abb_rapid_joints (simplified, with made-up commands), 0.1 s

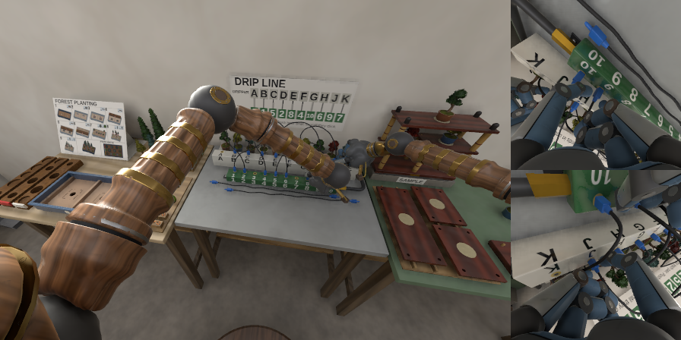R joints 53 86 -101 86 101 -36 -20, 884 -252 97, 49 49 -72, 51 51 69, 0, tips 0 32 125, 23 0 179, 0 -27 67, -23 0 179. L joints -3 101 -124 90 52 -63 111, 784 -177 65, 70 -3 -72, -72 3 -70, 0, tips 0 -33 125, 22 0 179, 0 27 67, -22 0 178. Torso joints 229. Base. Camera 120 10 699, 72 12 -68, 16 -99 0
T_ROB_R: MoveAbsJ [53.3,86.4,-101.2,85.7,101.0,-36.1,-19.9], v10, fine, tool0;
T_ROB_R: g_MoveTo 0.0;
T_ROB_R: Set_thumb [0.0,32.5,124.6];
T_ROB_R: Set_index [22.5,0.0,178.6];
T_ROB_R: Set_middle [-0.1,-26.6,67.3];
T_ROB_R: Set_ring [-22.6,0.4,178.8];
T_ROB_L: MoveAbsJ [-3.4,101.2,-124.0,90.5,51.8,-63.2,111.2], v10, fine, tool0;
T_ROB_L: g_MoveTo 0.0;
T_ROB_L: Set_thumb [0.0,-32.6,124.6];
T_ROB_L: Set_index [22.0,-0.3,179.0];
T_ROB_L: Set_middle [-0.1,26.6,67.3];
T_ROB_L: Set_ring [-22.0,-0.3,178.2];
Set_torso [229.1];
Set_base [0.0,0.0,0.0];

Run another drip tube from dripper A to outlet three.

T_ROB_R: MoveAbsJ [56.0,87.6,-101.0,88.5,101.9,-36.5,-20.2], v150, fine, tool0;
T_ROB_R: Set_thumb [0.0,34.4,121.5];
T_ROB_R: Set_index [22.4,0.1,178.6];
T_ROB_R: Set_middle [0.9,8.4,26.2];
T_ROB_R: Set_ring [-22.8,0.6,178.7];
T_ROB_L: MoveAbsJ [-2.0,103.0,-123.3,95.1,51.5,-64.6,112.7], v200, fine, tool0;
T_ROB_L: g_MoveTo 0.2;
T_ROB_L: Set_thumb [0.0,-34.6,121.5];
T_ROB_L: Set_index [22.0,-0.8,178.7];
T_ROB_L: Set_middle [1.0,-8.2,26.2];
T_ROB_L: Set_ring [-22.1,0.1,179.0];
Set_torso [231.5];
Set_base [0.1,-0.1,0.0];
